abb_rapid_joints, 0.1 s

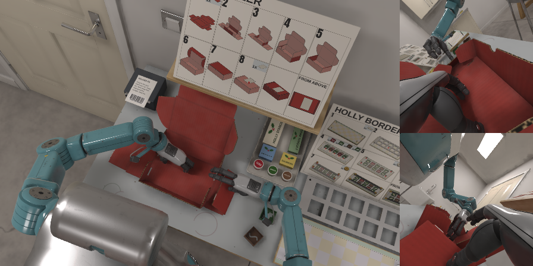R joints 33 43 -47 82 139 -64 -100, 409 -118 930, -2 73 -68, -2 68 73, 92, tips 15 -1 126, 21 106 124, 4 106 125. L joints 42 31 -55 101 68 -66 -35, 408 60 877, 0 -1 -100, -9 100 -1, 62, tips 15 -5 124, 21 -82 125, 4 -81 125. Torso joints 360. Base. Camera 23 -215 2281, 35 17 -92, 44 -90 0
T_ROB_R: MoveAbsJ [33.1,43.0,-46.9,82.1,139.4,-64.3,-100.3], vmax, fine, tool0;
T_ROB_R: g_MoveTo 92.0;
T_ROB_R: Set_thumb [14.9,-0.9,125.9];
T_ROB_R: Set_index [21.1,105.8,124.1];
T_ROB_R: Set_middle [4.0,106.3,125.2];
T_ROB_L: MoveAbsJ [41.7,30.9,-54.8,100.7,67.9,-66.2,-35.4], vmax, fine, tool0;
T_ROB_L: g_MoveTo 61.9;
T_ROB_L: Set_thumb [14.8,-4.7,123.7];
T_ROB_L: Set_index [20.6,-82.4,124.8];
T_ROB_L: Set_middle [3.9,-80.9,124.7];
Set_torso [359.7];
Set_base [0.0,0.0,0.0];

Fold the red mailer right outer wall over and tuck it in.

T_ROB_R: MoveAbsJ [32.8,42.2,-46.7,81.2,140.1,-65.0,-101.1], vmax, fine, tool0;
T_ROB_R: g_MoveTo 83.4;
T_ROB_R: Set_thumb [15.9,7.1,126.9];
T_ROB_R: Set_index [20.6,105.8,123.7];
T_ROB_R: Set_middle [3.9,106.5,125.2];
T_ROB_L: MoveAbsJ [41.1,30.7,-55.1,99.8,68.0,-65.5,-36.3], vmax, fine, tool0;
T_ROB_L: g_MoveTo 58.6;
T_ROB_L: Set_thumb [15.2,-10.9,124.2];
T_ROB_L: Set_index [20.7,-83.8,124.9];
T_ROB_L: Set_middle [3.9,-83.3,125.0];
Set_base [-0.1,-0.1,0.0];
